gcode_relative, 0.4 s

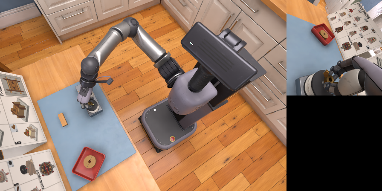R 499 -182 914, 0 0 -100, 82 57 0, 12, tips 13 27 104, 21 52 105, 5 52 105, -8 36 47. Base. Camera 442 142 1640, -23 -31 -92, -87 49 6

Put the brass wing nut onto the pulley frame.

G91 G1 X0.8 Y0.0 Z-5.0 A0.0 B0.0 C0.0 S0.2
